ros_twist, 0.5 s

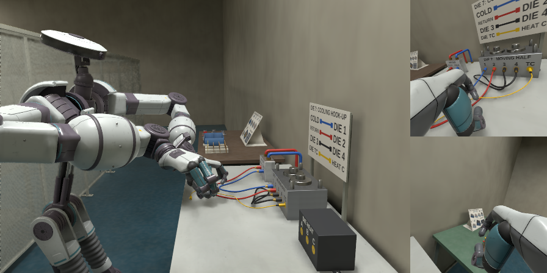R 556 -519 312, 51 -24 -83, 31 -84 44, 9, tips 24 38 134, 26 79 136, 9 54 93. L 607 160 97, 31 -16 -94, -76 -63 -14, 8, tips 24 -38 133, 26 -79 136, 8 -55 93. Base. Camera 543 -1280 619, 0 98 -19, 100 -1 -3

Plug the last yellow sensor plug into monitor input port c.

right_twist: {linear: {x: 0.000, y: 0.000, z: 0.000}, angular: {x: 0.00, y: 0.00, z: 0.00}}
right_gripper: {position: 0.009}
right_thumb: {thumb_x: 0.000, thumb_y: 0.000, thumb_z: 0.000}
right_index: {index_x: 0.000, index_y: 0.000, index_z: 0.000}
right_middle: {middle_x: 0.000, middle_y: 0.000, middle_z: 0.000}
left_twist: {linear: {x: -0.216, y: 0.139, z: -0.050}, angular: {x: 0.13, y: 0.30, z: -0.92}}
left_gripper: {position: 0.008}
left_thumb: {thumb_x: 0.000, thumb_y: 0.000, thumb_z: 0.000}
left_index: {index_x: 0.000, index_y: 0.000, index_z: 0.000}
left_middle: {middle_x: 0.000, middle_y: 0.000, middle_z: 0.000}
cmd_vel: {linear: {x: 0.000, y: 0.000}, angular: {z: 0.000}}
